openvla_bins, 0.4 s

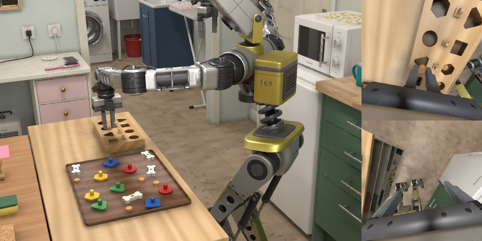R 124 -400 2279, 3 93 36, 54 -32 78, 110. L -283 20 1978, 3 93 36, 92 -17 36, 20. Base. Camera 800, -3 -93 -36

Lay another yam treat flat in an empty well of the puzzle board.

128 128 128 128 128 128 255 127 127 131 128 129 129 37 128 128 128
